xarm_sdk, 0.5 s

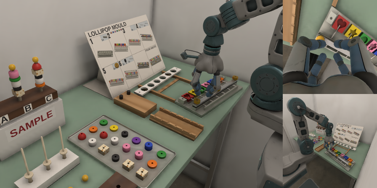R 461 -85 940, 0 -1 -100, -36 -93 1, 36, tips 0 -28 157, 28 0 157, 0 28 157, -28 0 157. Base. Camera 143 758 1434, 51 -68 -52, -79 -62 4
arm.set_servo_cartesian([461.4, -85.3, 940.2, 179.7, -0.1, -21.1])
arm.set_gripper_position(192)
arm.move_thumb(0.0, -27.8, 157.3)
arm.move_index(27.9, 0.0, 157.3)
arm.move_middle(0.0, 27.5, 157.0)
arm.move_ring(-27.6, 0.0, 157.0)
base.move(0.0, 0.0, 0.0)

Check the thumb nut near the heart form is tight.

arm.set_servo_cartesian([465.5, -57.9, 939.0, 180.0, 0.1, -12.8])
arm.move_thumb(0.0, -27.6, 156.5)
arm.move_index(27.8, 0.0, 157.3)
arm.move_middle(0.0, 27.6, 157.0)
arm.move_ring(-27.5, 0.0, 156.9)
